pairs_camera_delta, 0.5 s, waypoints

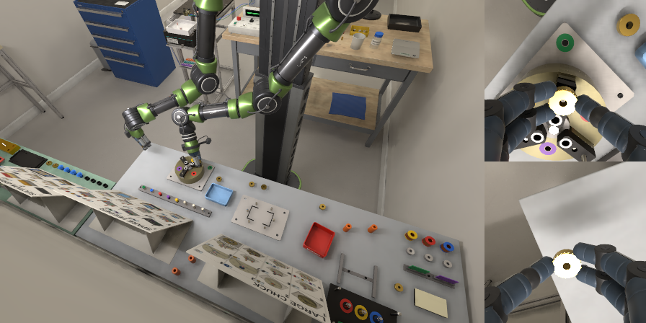R -506 -84 1183, 4 58 81, 82 45 -36, 17, tips 0 -18 145, 12 16 146, -12 16 146. L -208 0 1075, 5 57 82, 28 78 -56, 16, tips 0 17 145, 12 -17 146, -12 -15 146. Base. Camera 1808, -4 -58 -81

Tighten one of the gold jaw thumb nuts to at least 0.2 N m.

R: position x=+0 y=+0 z=+0 grip=-15 thumb thumb_x=+0 thumb_y=+8 thumb_z=-3 index index_x=+0 index_y=-7 index_z=-2 middle middle_x=+0 middle_y=-9 middle_z=-3 | L: position x=+0 y=-1 z=-1 rotation rx=+0.9 ry=+14.2 rz=+20.6 grip=-14 thumb thumb_x=+0 thumb_y=-12 thumb_z=-5 index index_x=+0 index_y=+13 index_z=-5 middle middle_x=+0 middle_y=+9 middle_z=-4 | base forward=+0 left=+0 turn_left=+0.0
